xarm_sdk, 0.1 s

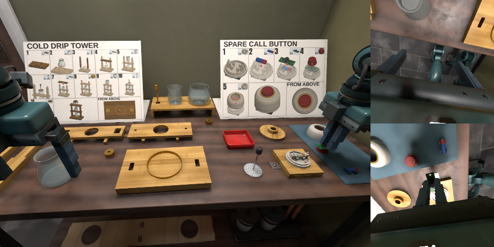R 444 -394 74, 0 0 -100, -100 0 0, 12. L 330 240 132, 0 0 -100, 0 -100 0, 110. Base. Camera 118 -4 364, 83 -4 -56, -4 -100 0
right.set_servo_cartesian([444.5, -394.1, 73.7, -179.9, 0.1, -90.0])
right.set_gripper_position(92)
left.set_servo_cartesian([330.1, 240.2, 132.0, 180.0, 0.0, 0.0])
left.set_gripper_position(850)
base.move(0.0, 0.0, 0.0)

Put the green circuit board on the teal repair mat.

right.set_servo_cartesian([447.3, -421.2, 69.7, -180.0, -0.2, -90.0])
right.set_gripper_position(62)
left.set_servo_cartesian([330.1, 240.1, 132.3, 180.0, 0.0, 0.0])
base.move(-0.1, 0.0, 0.0)
